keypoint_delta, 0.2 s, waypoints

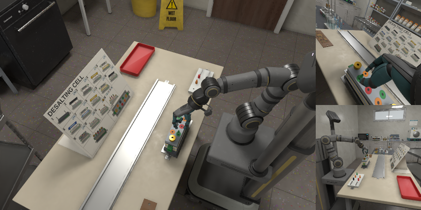R 93 886 541, 1 94 -33, -100 3 6, 12, tips 13 22 104, 13 57 105, 6 37 63. Base. Camera 1033, 0 80 60, 100 0 0

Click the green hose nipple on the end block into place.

R504495474503510538495510546t501500500i500500500m500500500 B500499500
